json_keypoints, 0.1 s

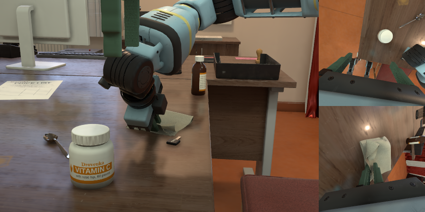R 479 -387 21, -15 -70 -70, -16 -68 71, 11. L 482 -73 236, 0 0 -100, 0 -100 0, 110. Camera 378 409 283, 11 -96 -26, -99 -11 1
{"right": {"points": [496.3, -303.1, 105.5, 481.3, -376.2, 10.4, 476.4, -397.2, 32.2]}, "left": {"points": [481.7, -72.9, 356.1, 481.7, -137.9, 236.1, 481.6, -7.9, 236.1]}}

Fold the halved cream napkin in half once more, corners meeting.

{"right": {"points": [494.9, -310.1, 111.7, 481.1, -378.0, 11.1, 473.9, -409.3, 43.5]}}
